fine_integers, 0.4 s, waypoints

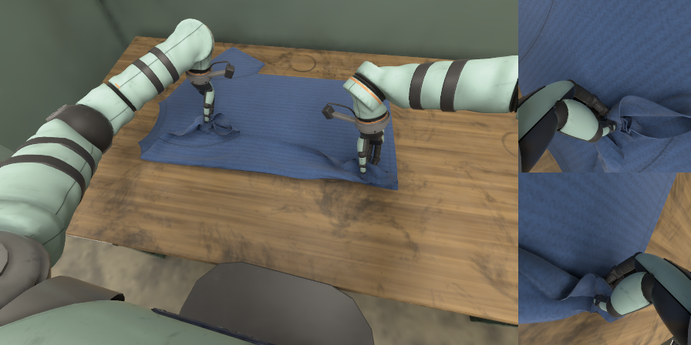R 466 -143 26, -70 -5 -71, 59 -60 -54, 2, tips 11 34 103, 17 48 104, 4 51 104. L 537 283 28, -67 -4 -74, -71 -25 65, 0, tips 11 -36 103, 17 -47 105, 3 -47 104. Base. Head 14 52. Camera 151 19 512, 46 15 -88, 24 -97 -4
46558,-14329,2595,-23662,-12045,10087,201,1096,3449,10260,1735,4765,10406,355,5055,10418,53701,28262,2753,20433,-15516,-7441,0,1145,-3600,10297,1651,-4734,10464,344,-4682,10369,0,0,0,2432,9078

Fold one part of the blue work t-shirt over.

46644,-14381,2740,-23758,-12101,9893,0,1396,4149,10060,1735,4265,10306,355,4855,10418,53762,28296,2941,20563,-15604,-7324,0,1545,-5600,9297,1651,-3234,9864,344,-4082,10169,20,6,0,2418,9076
